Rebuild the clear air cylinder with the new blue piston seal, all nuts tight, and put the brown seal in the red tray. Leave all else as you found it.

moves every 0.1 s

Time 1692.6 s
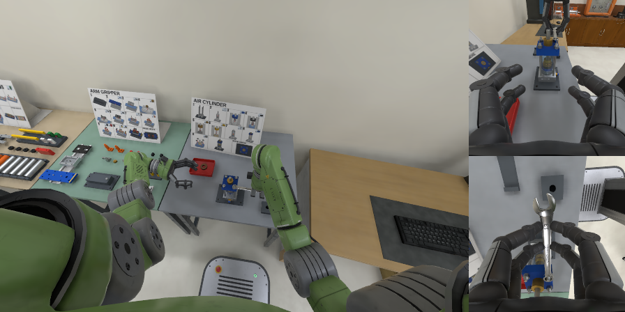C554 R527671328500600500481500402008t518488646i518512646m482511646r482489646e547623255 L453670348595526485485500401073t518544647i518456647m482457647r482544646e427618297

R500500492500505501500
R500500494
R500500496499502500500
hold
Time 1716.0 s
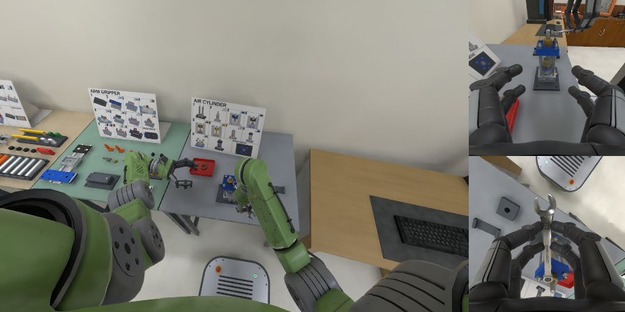C554 R513665311500600499409499459008t518489646i518512646m482511646r482489645e547626246 L453670348595526485485500401073t518544647i518456647m482457647r482544646e428618297

R518497510501482500500
R517497511500482499500
R516498513500482499500
R515498515501482500500
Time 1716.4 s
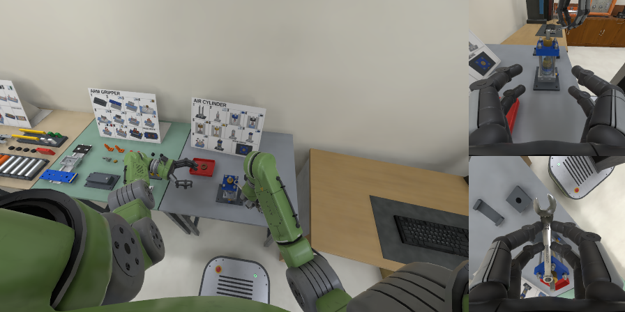C554 R521664317500600499424500435008t518489646i518512646m482511646r482489645e547623248 L453670348595526485485500401073t518544647i518456647m482457647r482544646e427618297

R514499515501482500500
R513499516500482500500
R513498517500482500500
R511498517501482500500
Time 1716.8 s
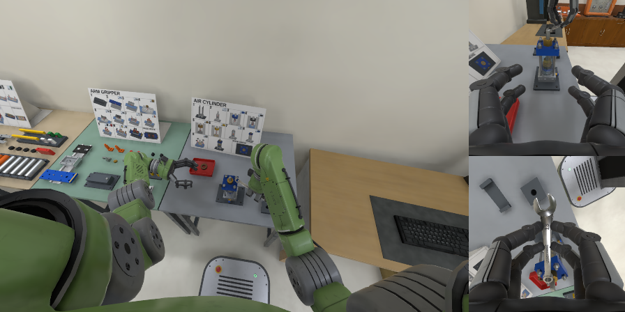C554 R526664324500600499444499417008t518489646i518512646m482511646r482489645e547621253 L453670348595526485485500401073t518544647i518456647m482457647r482544646e428618297

R509499518501482500500
R507499519501483500500
R506499519501483500500
R505500519501482500500
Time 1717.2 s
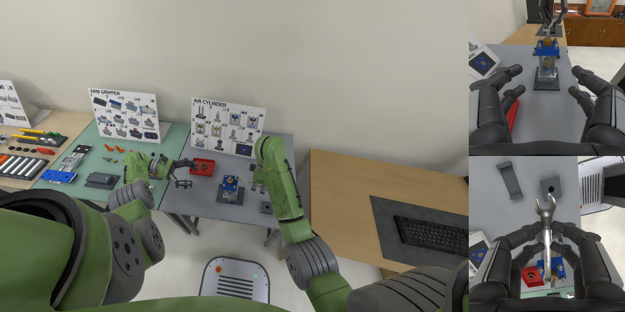C554 R529664332500600500467500406008t518489646i518512646m482511646r482489645e546619259 L453670348595526485485500401073t518544647i518456647m482457647r482544646e427618297

R504500519500482500500
R503499519500482500500
R501498519501482500500
R499498520501482500500
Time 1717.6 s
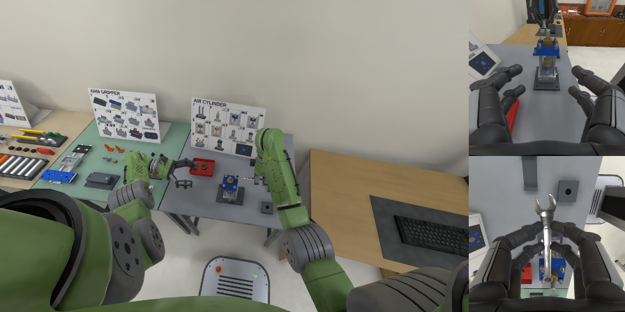C554 R530664340500600499489499401008t518489646i518512646m482511646r482489645e545616267 L453670348595526485485500401073t518544647i518456647m482457647r482544646e428618297

R499499520501483500500
R498499520501482500500
R496499518501482500500
R494499518501482500500
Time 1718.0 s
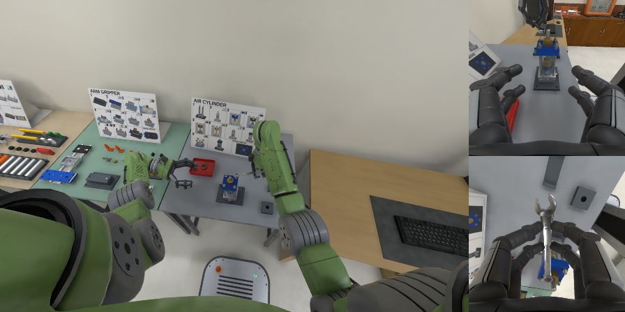C554 R529664348501600499516499401008t518489646i518512646m482511646r482489645e544613275 L453670348595526485485500401073t518544647i518456647m482457647r482544646e428618297

R492499517501482501500
R491498517501482501500
R491498517501482500500
R490499516500483500500
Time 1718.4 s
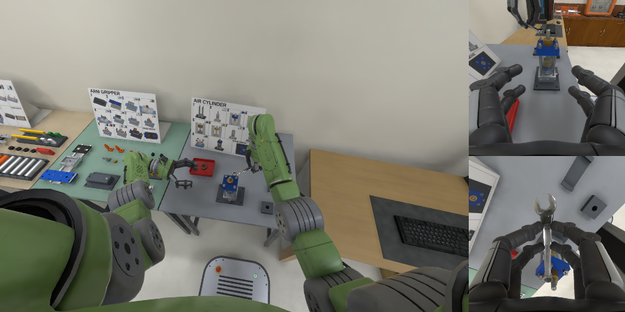C554 R525664357501600500543499410008t518489646i518512646m482511646r482489645e541610282 L453670348595526485485500401073t518544647i518456647m482457647r482544646e428618297

R488499515500483500500
R487498514501482501500
R487499513501482501500
R486499512501482501500
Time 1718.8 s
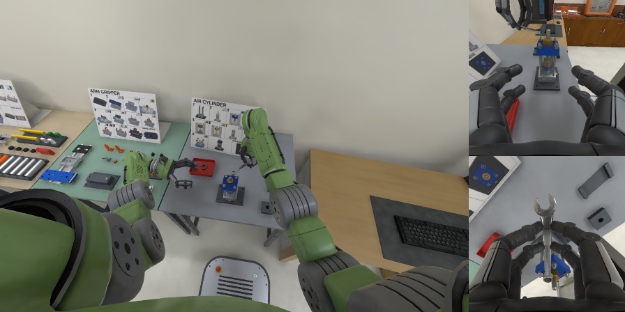C554 R520664363501600500562499422008t518489646i518512646m482511646r482489645e538606289 L453670348595526485485500401073t518544647i518456647m482457647r482544646e428618297

R484499511501482500500
R483498511501482500500
R483498509501482500500
R482498508501482501500
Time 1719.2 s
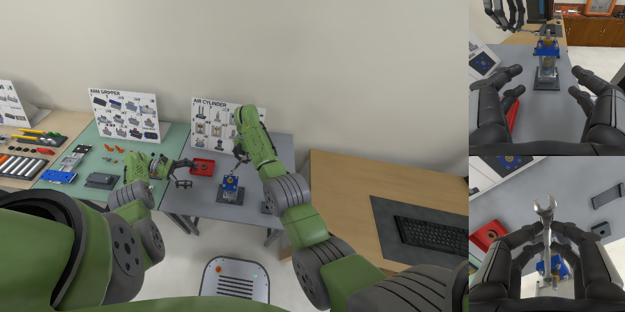C554 R512664369501600500582499443008t518489646i518512646m482511646r482489645e534602294 L453670348595526485485500401073t518544647i518456647m482457647r482544646e428618297

R481499506500482501500
R482498505500482500500
R481498504501482500500
R481498503501483501500
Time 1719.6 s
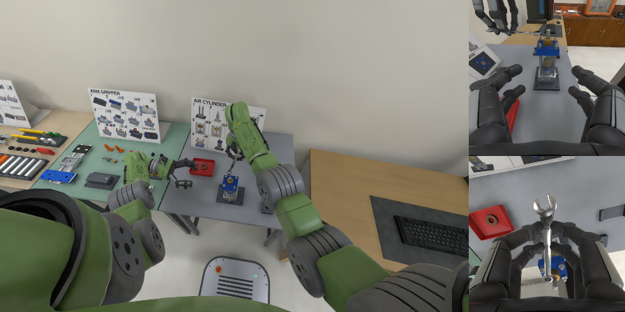C554 R504664372501600500594499467008t518489646i518512646m482511646r482489645e530598298 L453670348595526485485500401073t518544647i518456647m482457647r482544646e428618297

R481499501500483501500
R481499499500482500500
R481500498501482500500
R482500498501483501500e489499504
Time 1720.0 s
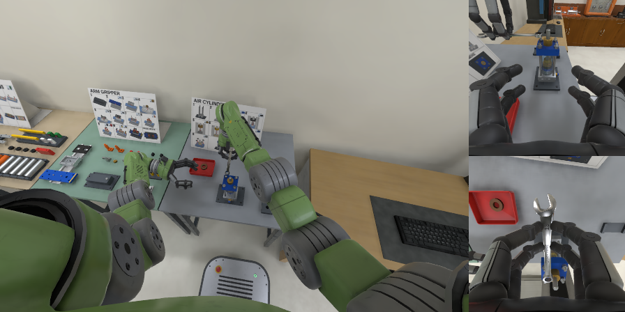C554 R496665372501600500600499492008t518489646i518512646m482511646r482489645e525594301 L454670348595526485485500401073t518544647i518456647m482457647r482544646e428618297

R485502498500486501500t500533479m500454464
R488503498500489500500
R493503498500493500500
R498503498
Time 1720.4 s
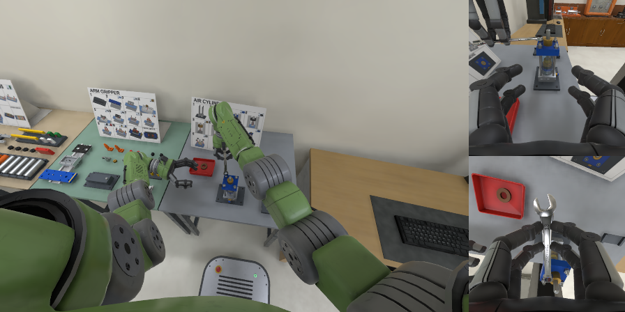C554 R490666372501600500600499508008t518488646i518512646m482511646r482489645e522593302 L454669348595526485485500401073t518544647i518456647m482457647r482544646e428617296

R500501498500499501500e500505501 Le499499502
Re500504501
hold
R502498498501500500500
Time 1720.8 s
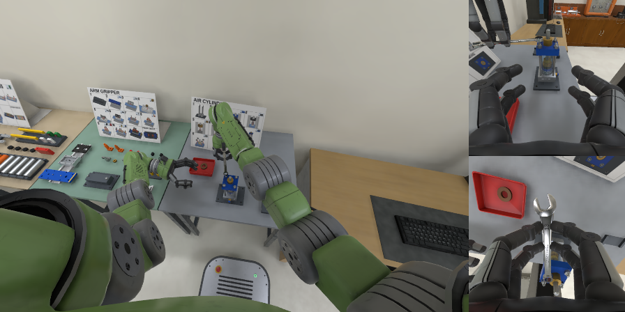C554 R490666372500600500600500509008t518488646i518512646m482511646r482489645e522594302 L454669348595526485485500401073t518544647i518456647m482457647r482544646e428617297

R502499498
hold
hold
R501500498
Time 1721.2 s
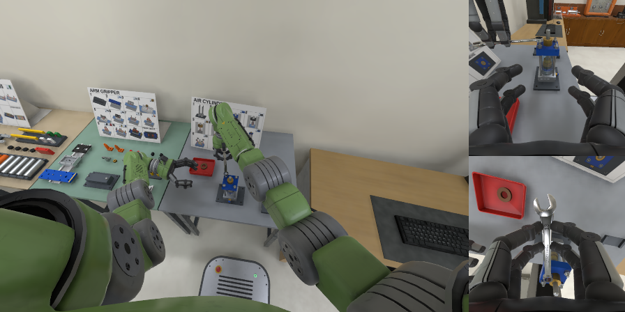C554 R490666372500600501600500509008t518488646i518512646m482511646r482489645e522595302 L454669348595526485485500401073t518544647i518456647m482457647r482544646e428617297

R501502498
R501503498
R501503497
R501503497
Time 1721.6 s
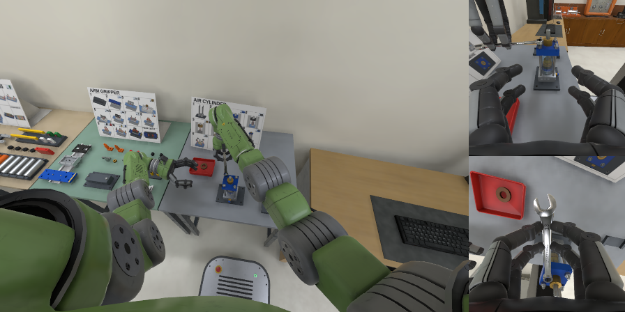C554 R490668372500600500600500509008t518488646i518512646m482511646r482489645e522595302 L454669348595526485485500401073t518544647i518456647m482457647r482544646e428617297

R501502498
R501501499
R501501498
hold
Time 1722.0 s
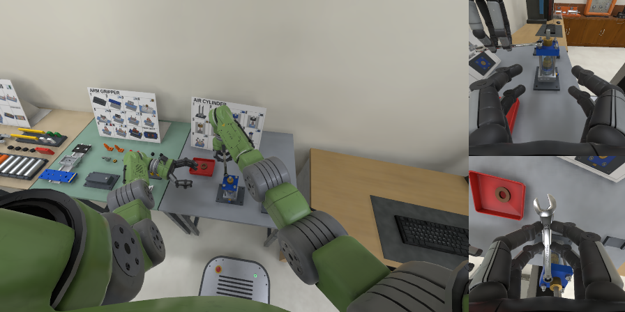C554 R490669372500600500600500509008t518488646i518512646m482511646r482489645e522596302 L454669348595526485485500401073t518544647i518456647m482457647r482544646e428617297

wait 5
R502498498
hold
hold
R501499498
hold
hold
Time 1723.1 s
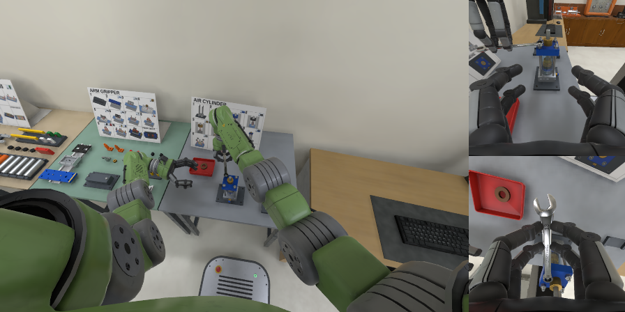C554 R490669372500600500600500509008t518488646i518512646m482511646r482489645e522596301 L454669348595526485485500401073t518544647i518456647m482457647r482544646e428617297

R501499498
R501500498
hold
R501500498
R501500498
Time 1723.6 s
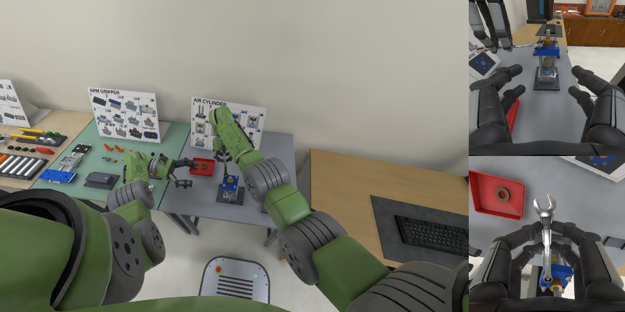C554 R490669372500600501600500509008t518488646i518512646m482511646r482489645e522596302 L454669348595526485485500401073t518544647i518456647m482457647r482544646e428617297

R501500498
R501500498
hold
R501500498
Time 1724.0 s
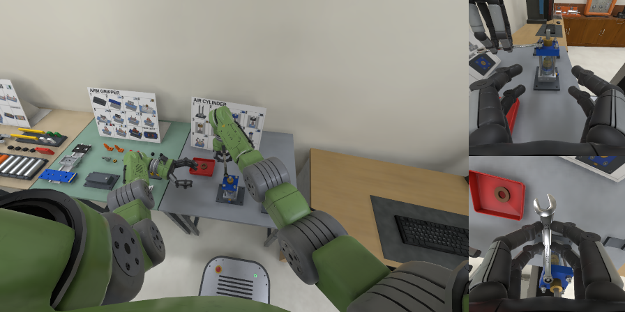C554 R490670372500600500600500509008t518488646i518512646m482511646r482489645e522596302 L454669348595526485485500401073t518544647i518456647m482457647r482544646e428617297

R501501498
hold
hold
hold
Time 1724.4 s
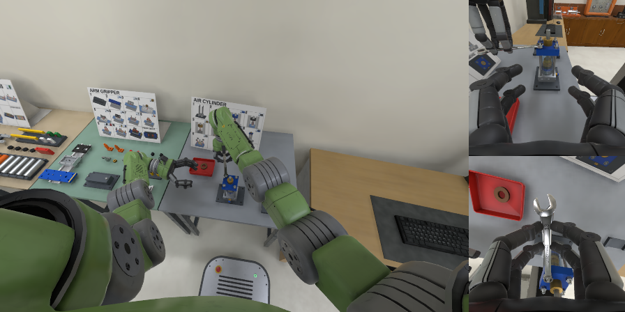C554 R490670372500600500600500509008t518488646i518512646m482511646r482489645e522596302 L454669348595526485485500401073t518544647i518456647m482457647r482544646e428617297

R504499498500503500500
R507499498500506500500
R508499498500507500500
R508498498500507500500
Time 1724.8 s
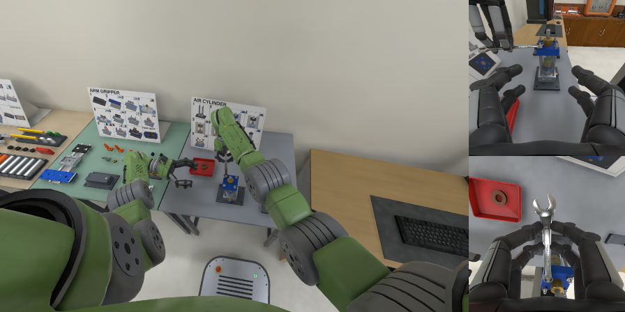C554 R492670372500600500600500502008t518488646i518512646m482511646r482489645e523597301 L454669348595526485485500401073t518544647i518456647m482457647r482544646e428617296

R508498498500508500500
R509499498500508500500
R510500498500508500500
R510499497500508500500
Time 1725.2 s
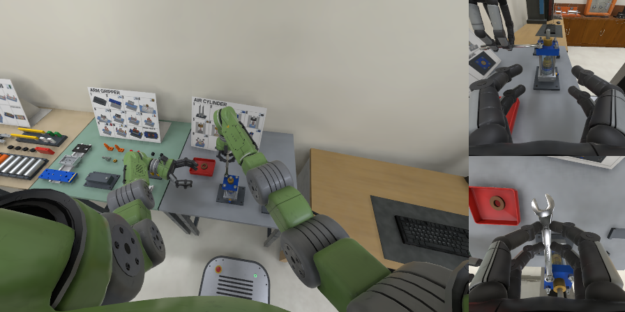C554 R494670372500600501600500492008t518487646i518511645m482512646r482489645e525598301 L454669348596526485485500401073t518544647i518456647m482457647r482544646e429617297

R511500497500508500500t501534478i499456466
R511500496500508499500
R511499496499508499500
R510500496499509500500
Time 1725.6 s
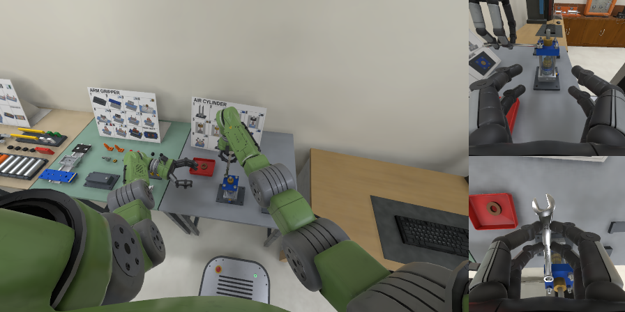C555 R497670372500600500598500482008t519488646i518511645m482511646r482489645e526600299 L454669347595526485485500401073t518544647i518456647m482457647r482544646e428617296

R510500496500509500500
R510500496500508500500
R511500496500508499500
R511500495499508499500
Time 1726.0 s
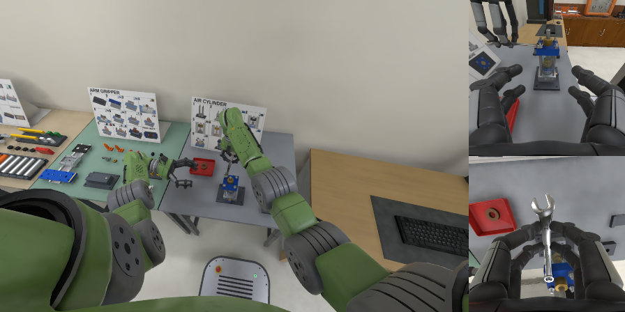C554 R499670371500600501596500472008t519487646i518511645m482511646r482489645e528602298 L454669347595526485485500401073t518544647i518456647m482457647r482544646e428617296

R511500495499509500500
R510500495499509500500
R510500495500508500500
R510500494500508500500
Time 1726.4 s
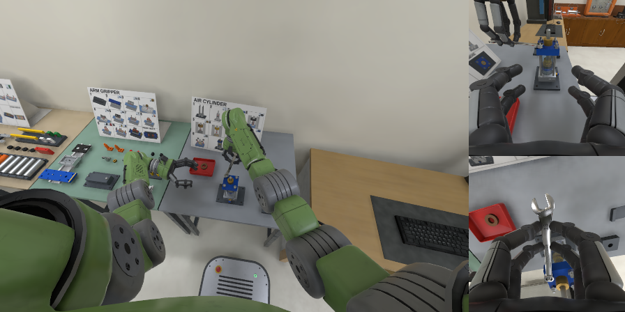C555 R502670370500600501593500463008t519487646i518511645m482511646r482489645e529603297 L454669347595526485485500401073t518544647i518456647m482457647r482544646e429617296

R511500494500509499500
R510500494499509499500
R510500494499508500500
R510500494499508500500
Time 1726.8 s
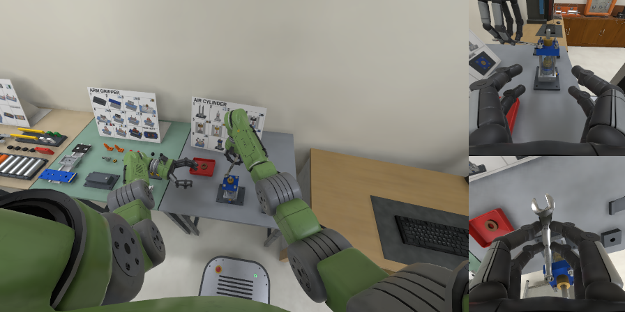C555 R504670369500600500589500454008t519487646i518511645m482511646r482489645e531605295 L454669347595526485485500401073t518544647i518456647m482457647r482544646e429617296

R510500493499509500500
R510500493500509499500
R510500493500509499500t500535478i499457468
R509500493499508500500
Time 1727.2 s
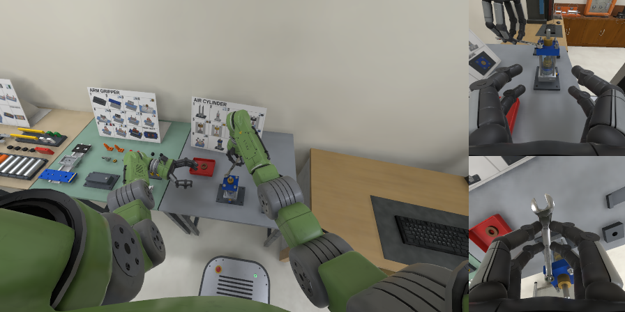C555 R506670368500600501582500443008t518487646i518511645m482511646r482489645e532607293 L454669347595526485485500401073t518544647i518456647m482457647r482544646e429617296

R508500494
R506500495499503500500
hold
hold
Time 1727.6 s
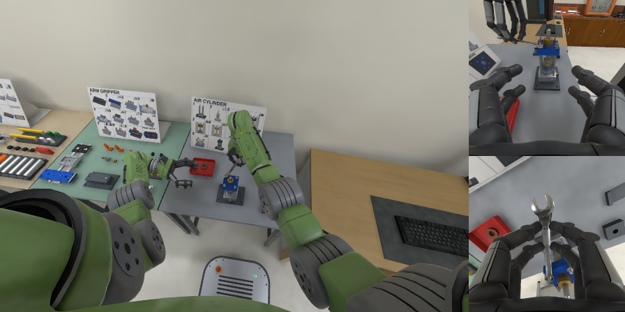C555 R507670367500600500581500441008t518487646i518511645m482511646r482489645e533607293 L454669347595526485485500401073t518544647i518456647m482457647r482544646e429617296

R506500495500504499500
R508500493500506500500
R509500492499507500500
R509501492499508500500
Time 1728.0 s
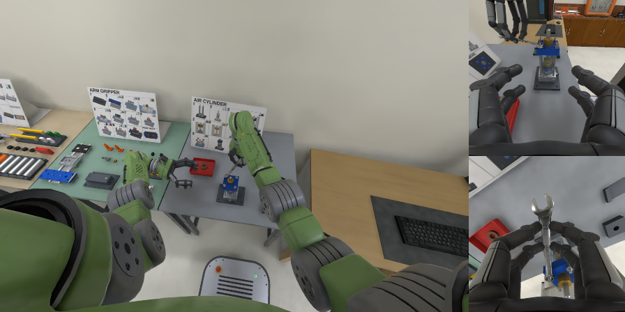C555 R508670366500600501577500436008t518487646i518510645m482511646r482489645e534608292 L454669347595526485485500401073t518544647i518456647m482457647r482544646e429617296

R509501492499508500500
R509500491499508500500
R509500491499508499500
R508500491499508499500
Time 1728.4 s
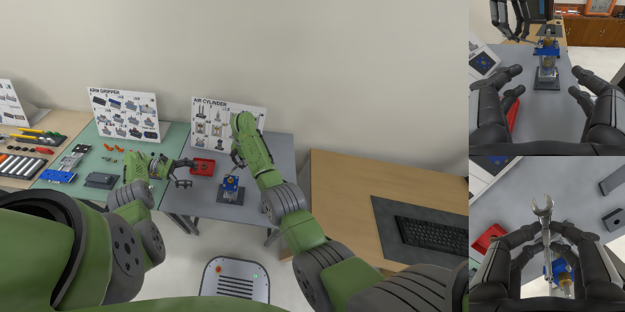C555 R510670364500600501570500429008t518487646i518510645m482511646r482489645e535610290 L454669347595526485485499401073t518544647i518456647m482457647r482544646e429617296

R508501491499507500500
R508501491499507500500
R508500491499508500500
R508500491499507500500
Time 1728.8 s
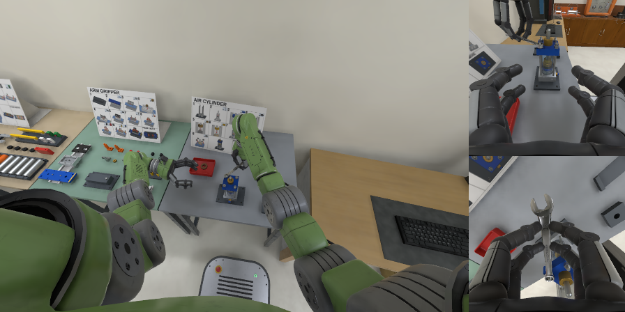C555 R512670363500600501563500423008t518486646i518510645m482511646r482489645e536611288 L454669347595526485485500401073t518544647i518456647m482457647r482544646e429617296

R506501492499505500500
hold
hold
R506500493499504500500t501536477i499458469m499455464r499545466
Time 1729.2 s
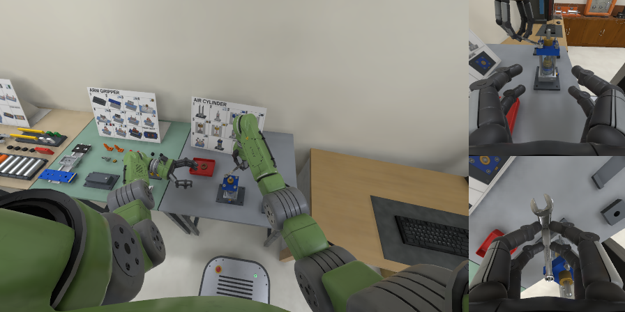C555 R512670362500600501561500421008t518486646i518510645m482511646r482489645e536612288 L454669347595526485485499401073t518544647i518456647m482457647r482544646e428617296

R507500491499506500500
R508501490499508500500
R507501490499508500500
R507501489499508499500
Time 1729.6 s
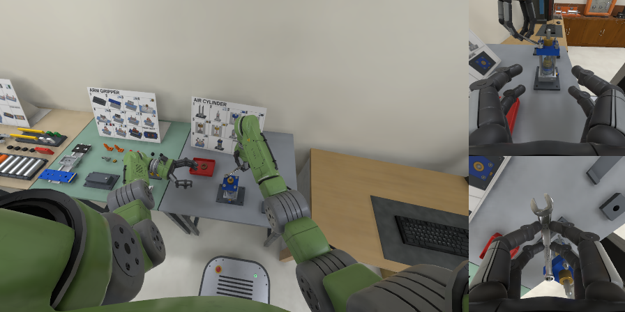C555 R513670360500600501554500416008t518486646i518510645m482511646r482489646e537613286 L454669347595526485485500401073t518544647i518456647m482457647r482544646e428617296

R507502489499508499500
hold
hold
Ri499459470m499455464r499545465
hold
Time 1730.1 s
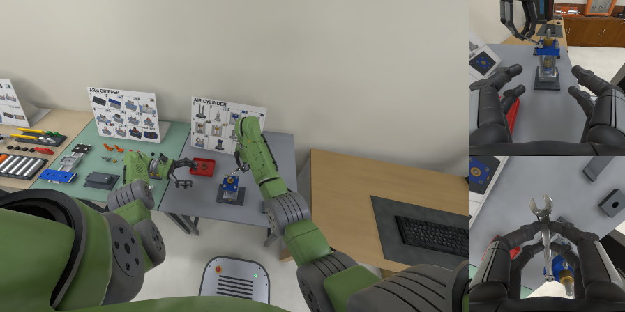C555 R514670360501600501550500414008t518486646i518510645m482511645r482488646e537614284 L454669347595526485485499401073t518544647i518456647m482457647r482544646e429617295

hold
R505502491499504500500
R506502489499506500500
R507502488498508500500t500537476i500457466m500455465
R507501488499508500500
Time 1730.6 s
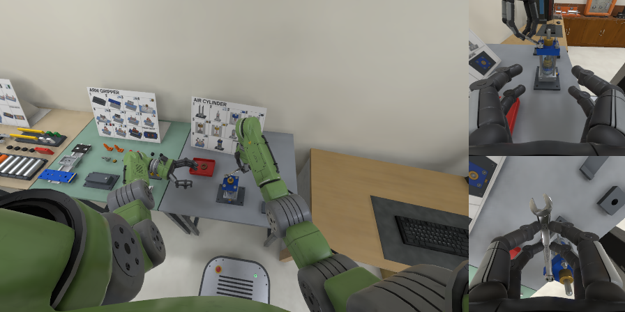C555 R514670358500600501546501411008t518485646i518509645m482510645r482488646e538614283 L454669347595526485485499401073t518544647i518456647m482457647r482544646e428617295

R507502488499508500500
R507502487498507500500
hold
R506503488i500463470r500547464
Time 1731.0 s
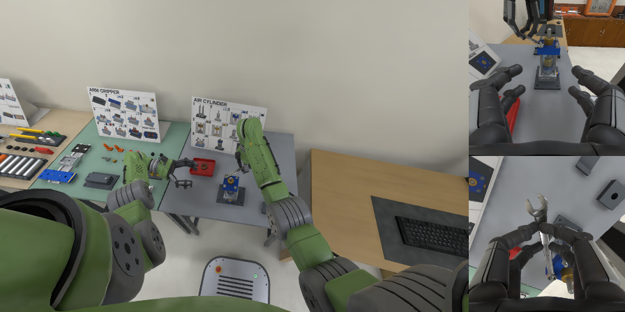C555 R515670357500600501540501408000t517482647i518496639m482509645r482487646e539615281 L454669347596526485485499401073t518544647i518456647m482457647r482544646e429617294

Rt501541475i500473477
Ri500481484
Ri500499500
Ri500517509
hold
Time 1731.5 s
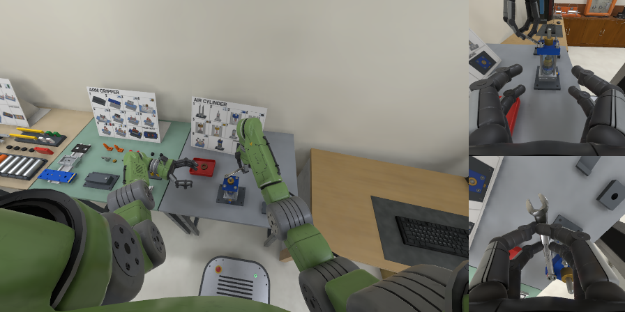C555 R515669357500600501541501409000t517482647i518493637m482510645r482487646e539615281 L454669346596526485485499401073t518544647i518456647m482457647r482544646e429617294

Ri500517508
Ri500519509
Ri500520507
R506506489498503499500i500520507
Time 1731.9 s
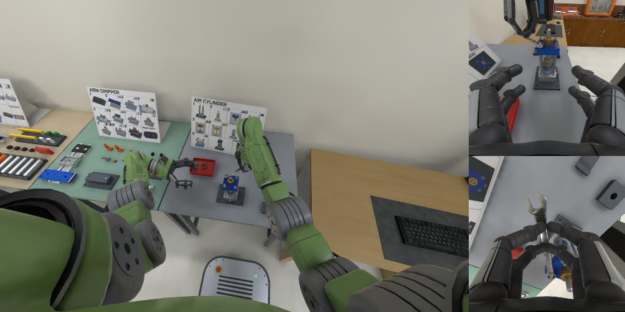C555 R515669357500600501540501408000t518505637i518514646m482500641r482491644e539615282 L454669347596526485485499401073t518544647i518456647m482457647r482544646e429617295

R506505491i500514501
Ri500505499
Ri500501499m500468471
R499500501i500498499
